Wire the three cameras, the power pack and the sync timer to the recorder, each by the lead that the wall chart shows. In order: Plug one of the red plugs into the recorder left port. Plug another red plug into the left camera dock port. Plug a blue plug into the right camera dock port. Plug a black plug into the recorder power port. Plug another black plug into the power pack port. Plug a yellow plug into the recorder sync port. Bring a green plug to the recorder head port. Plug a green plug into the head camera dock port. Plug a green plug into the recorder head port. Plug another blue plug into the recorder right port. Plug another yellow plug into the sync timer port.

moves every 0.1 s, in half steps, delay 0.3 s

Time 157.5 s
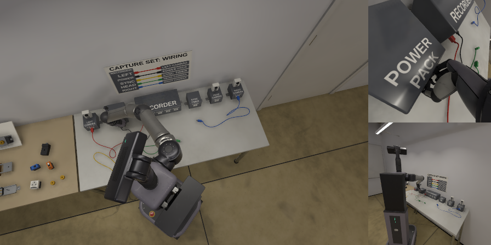C568 R397866396461592497592539510002t514528590i515548592m506538552r492536547e452780376

Rt500494501i499506500m500499506r500499504
Rt500497501m500498506r500499504
Ri499501500m500499506r500499505
Rm500500504r500499505
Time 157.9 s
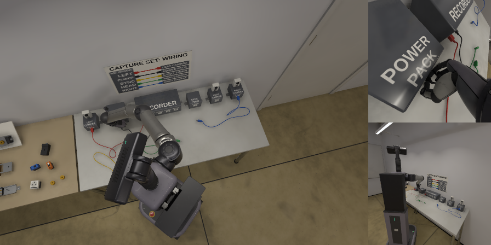C568 R397866395461592497592539510010t514524590i515555591m506538554r492535548e452781376

R501492499m500500503
R506480503t501500500
R511466503r500500501
R516452498
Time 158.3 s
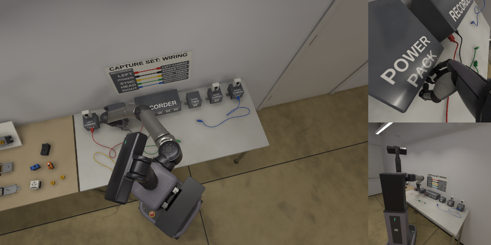C568 R397866395461592497592539510012t514522590i514557592m506536561r492534554e452780376

R521444481501500496500e529466522
R527440454501500490500
R531442430501502484500
R531446419502502483500
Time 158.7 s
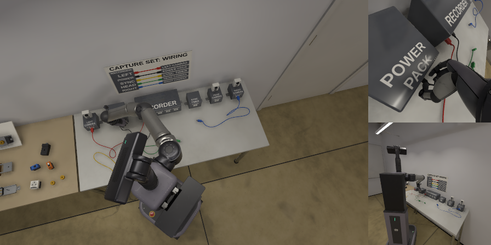C568 R399860396461592497592539510012t515522590i514557592m506536562r492534555e455775379

R531456424502502483500
R527468437503500486500
R519480457501500490500
R509490476500500494500
